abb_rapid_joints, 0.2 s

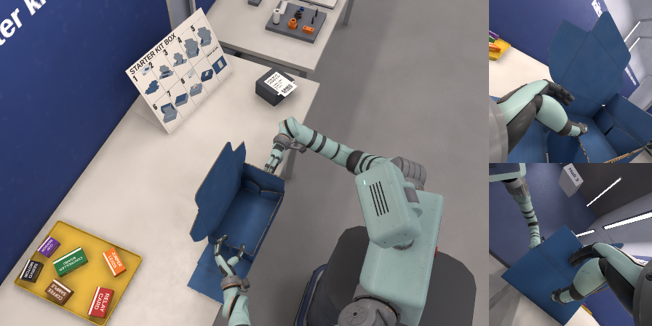R joints 34 33 6 93 148 -94 -39, 507 -176 881, 8 82 -57, 5 57 82, 60, tips 13 3 104, 18 76 105, 3 76 105. L joints 66 74 -77 113 68 25 75, 524 100 879, -6 -99 -11, -100 7 -6, 48, tips 13 -9 105, 18 -69 105, 4 -70 105. Torso joints 144. Base. Camera 321 509 2137, 19 -47 -86, -92 -38 0
T_ROB_R: MoveAbsJ [33.7,33.4,6.2,92.9,148.3,-94.3,-39.1], vmax, fine, tool0;
T_ROB_R: g_MoveTo 60.4;
T_ROB_R: Set_thumb [12.7,2.8,104.3];
T_ROB_R: Set_index [17.9,75.9,105.0];
T_ROB_R: Set_middle [3.5,75.8,105.2];
T_ROB_L: MoveAbsJ [65.6,74.1,-76.8,112.7,68.4,25.1,74.8], vmax, fine, tool0;
T_ROB_L: g_MoveTo 47.8;
T_ROB_L: Set_thumb [12.9,-9.1,104.5];
T_ROB_L: Set_index [17.7,-69.3,105.4];
T_ROB_L: Set_middle [3.7,-69.6,105.2];
Set_torso [143.5];
Set_base [0.0,0.0,0.0];

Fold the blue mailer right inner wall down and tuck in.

T_ROB_R: MoveAbsJ [33.8,33.3,6.1,92.8,148.1,-94.2,-39.0], vmax, fine, tool0;
T_ROB_R: Set_thumb [12.6,3.4,104.2];
T_ROB_R: Set_index [16.8,75.9,105.0];
T_ROB_R: Set_middle [3.5,75.6,105.2];
T_ROB_L: MoveAbsJ [65.7,73.9,-77.3,112.3,68.4,24.9,75.8], vmax, fine, tool0;
T_ROB_L: g_MoveTo 48.3;
T_ROB_L: Set_thumb [12.6,-9.3,104.5];
T_ROB_L: Set_index [17.6,-69.0,105.4];
T_ROB_L: Set_middle [-1.3,-70.6,105.2];
